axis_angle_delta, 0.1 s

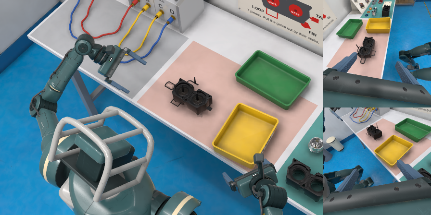R 309 -284 201, 44 65 -63, 83 -56 0, 110. L 444 225 190, 16 -78 -61, -96 2 -27, 110. Base. Camera -273 -593 1594, 39 39 -83, 54 -83 -14

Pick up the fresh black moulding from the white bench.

right position: 0.0 0.0 0.0
left position: 0.0 0.0 0.0
base: 2.9 -3.2 0.0
